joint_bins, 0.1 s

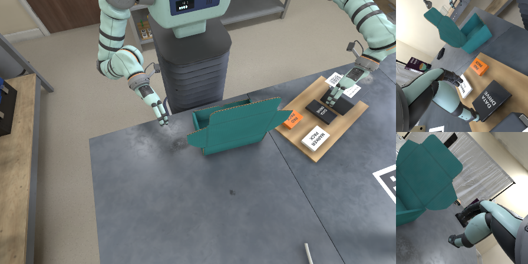R joints 5 28 1 142 42 -81 38, 443 -236 934, 47 8 -88, 86 17 47, 40, tips 12 13 104, 18 66 105, 3 65 105. L joints 44 72 -35 79 130 -75 -46, 535 385 885, 11 5 -99, -37 93 0, 72, tips 12 2 104, 18 -82 105, 3 -82 105. Torso joints 227. Base. Camera 811 -233 1483, -45 14 -88, 33 94 -2

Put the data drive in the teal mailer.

128 128 128 128 128 128 128 128 128 128 128 128 128 128 128 128 128 127 126 127 127 125 129 127 229 128 128 128 128 128 128 128 128 128 128 128 128 128
